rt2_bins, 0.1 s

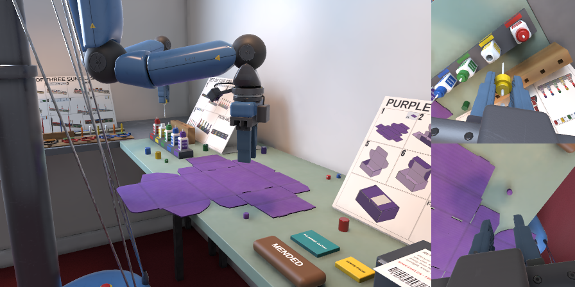R 337 -411 147, 0 0 -100, -77 -64 0, 30. L 420 375 182, 0 0 -100, 73 68 0, 23. Base. Camera -81 -1070 366, 44 86 -24, 89 -46 -1

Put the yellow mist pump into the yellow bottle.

0 128 128 128 128 128 128 174 124 124 128 128 128 166 255 128 128 128
